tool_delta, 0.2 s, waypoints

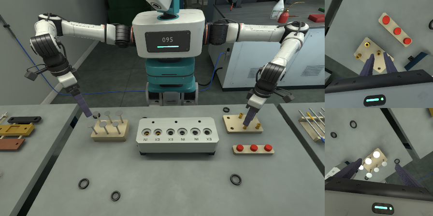R -374 438 477, 0 100 0, -64 0 77, 128. L 366 582 472, 0 100 0, -69 0 -72, 35. Base. Camera 664, -5 71 71, 100 7 0

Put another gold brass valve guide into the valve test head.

L501500512 B500500500
